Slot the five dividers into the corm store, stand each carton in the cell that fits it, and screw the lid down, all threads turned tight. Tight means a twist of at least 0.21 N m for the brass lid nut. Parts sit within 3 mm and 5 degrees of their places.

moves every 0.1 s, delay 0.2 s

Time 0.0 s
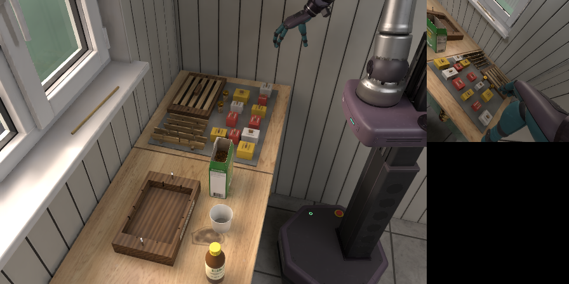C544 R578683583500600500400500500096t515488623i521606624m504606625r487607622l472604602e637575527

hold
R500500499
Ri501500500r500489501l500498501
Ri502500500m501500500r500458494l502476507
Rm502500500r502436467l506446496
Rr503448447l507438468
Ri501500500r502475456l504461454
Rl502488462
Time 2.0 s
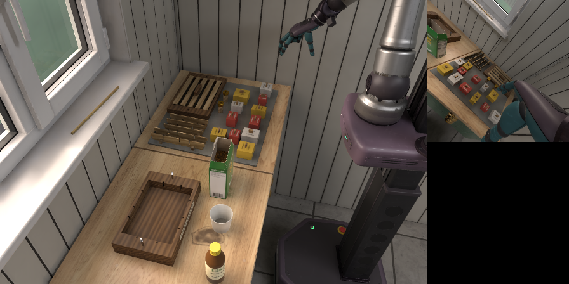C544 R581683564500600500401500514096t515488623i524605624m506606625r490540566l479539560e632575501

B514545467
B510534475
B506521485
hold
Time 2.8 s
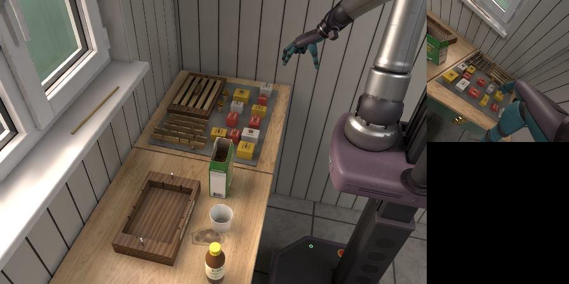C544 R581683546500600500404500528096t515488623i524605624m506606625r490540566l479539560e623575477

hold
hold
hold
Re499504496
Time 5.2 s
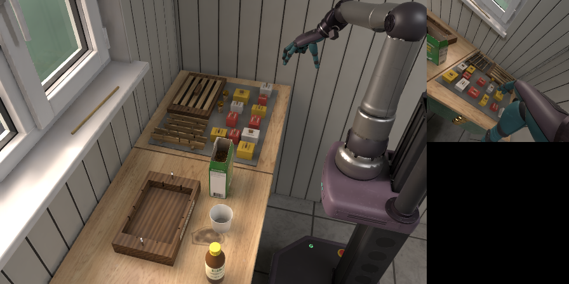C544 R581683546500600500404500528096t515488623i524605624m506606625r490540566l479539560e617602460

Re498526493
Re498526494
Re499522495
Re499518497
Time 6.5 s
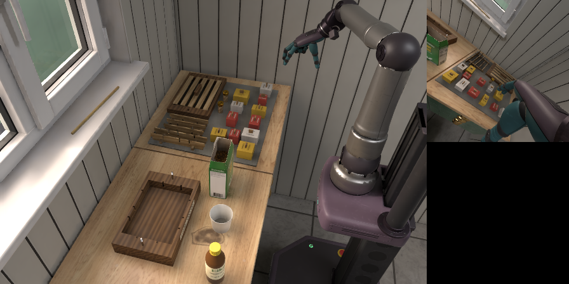C544 R581683546500600500404500528096t515488623i524605624m506606625r490540566l479539560e616620456

R462512489504486499500t500504501i500495501
R447517486506480499500t500507501i500496500m500495500
R433522482507475499500t500506500i500501499m500495500
R425525479508472500500t500506500i500497498m500490500
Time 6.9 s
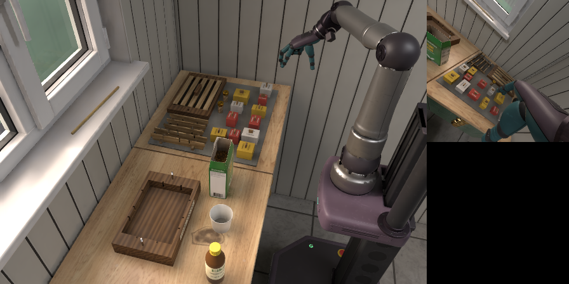C544 R576684545500600502402500521093t515492624i523598627m506602625r490540566l479539560e616620456

R420526477508471501500t500504500i501497498m501495500
R418525476508470502500t500505500m501491500
R418524477508470503500t500506500i500493499m500495500
R419524479508470503500t500511500i500491500m500490500
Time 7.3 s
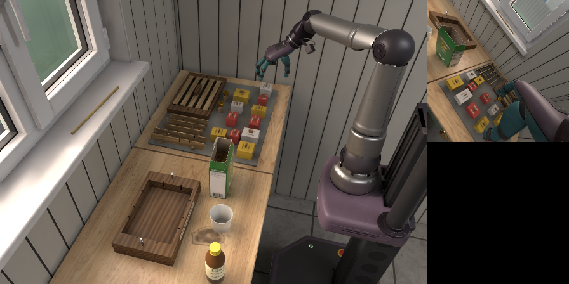C544 R552692539500599510400500491079t515499624i523593626m506594625r490540566l479539560e615621463

R421524480508470504500t500504500i500498500m500498500
R422524480508470505500t500514500i500495500m500493499r500500497l500500498e474525553
R422524480507470506500t500508500i500495500m500495500r500500499l501500500
R422524480507471506500t500511500i500488500m500489500r500500501
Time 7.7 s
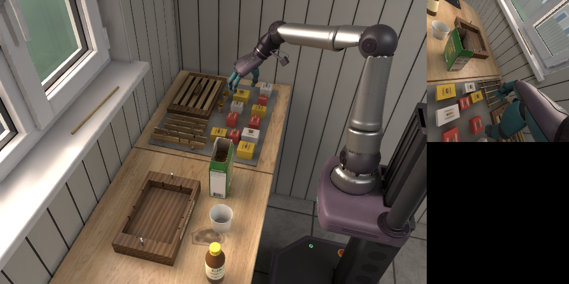C544 R524700533492598518410501457063t515508624i524585625m506586625r490540566l479539560e610625478

R423524480506471507500t500508500i500488500m500489501r500500501l500500501
R423525480506471507500t500506499i500497499m500497499
R424526480505470508500t501518497i499493499m500492498r500500497l500500498
R425528480505471508500t500506500i500490500m500490500r501500500l501500500
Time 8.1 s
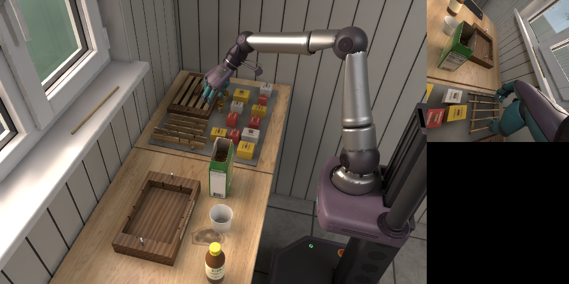C544 R497709527480596520430500429042t515519625i524576626m506576625r490540566l479539559e598636495

R431539481504473507500t499507501r500500501
R440551483503477506500t499498501i500495500m500497501l500500501
R458563487502484505500t499502500i500496500m500496500
R475565491501491503500t500504499m500497499r500500499
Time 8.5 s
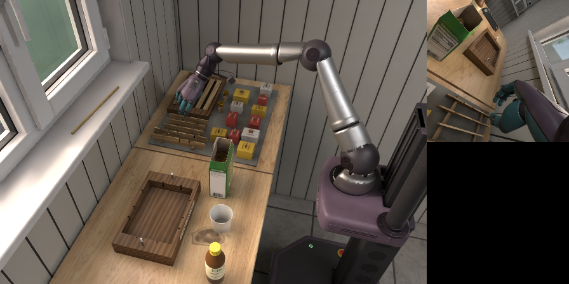C544 R471718521466592516458500409022t516529624i524566625m506566625r491540565l479539559e577653506

R491555495500496502500t501514496i499493498m500492497r500500497l500500498
R499539498t501503499i500498499m500498499r500500499l501500500
R501522499t501509497i499495498m500495498r500501498l501500499
Rt500496501i500502501m500502501r500500502l500500501
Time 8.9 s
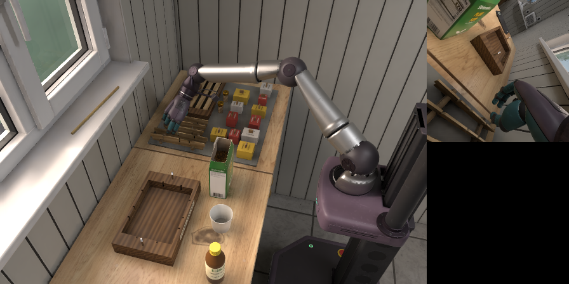C544 R459739517460591512471500404012t515534623i523561625m506561624r490540565l478539559e565669510

Rt500504499i500498500m500498500r500500499l500500499
Rt501508498i500496499m499497499r500500497l500500497
Rt499494502i501503501m500503501r500500501l500500501
Rt499491503m500504502
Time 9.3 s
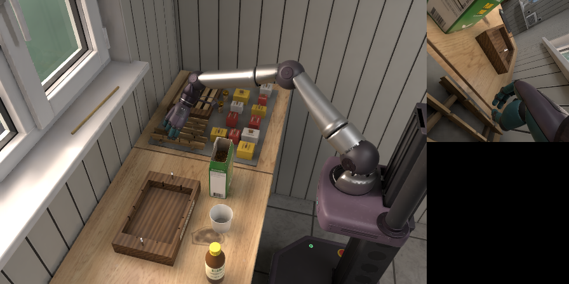C544 R459745517460591511472500404006t516538622i523559624m506559624r490540565l479539559e564672511

Rr500500502l500500502
Rr500500501l500500501
hold
hold
